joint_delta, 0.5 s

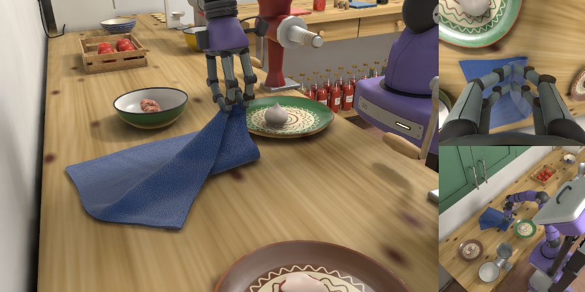R joints 19 28 20 104 5 51 -102, 525 25 942, -3 22 -97, -13 97 22, 1, tips 19 -7 146, 18 10 147, -18 7 148, -18 -9 146. Torso joints 513. Camera 784 679 1211, -29 -84 -46, -94 35 -4

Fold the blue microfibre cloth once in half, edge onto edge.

R567569492482497475412499t500516493i500475487m500474485r500523488
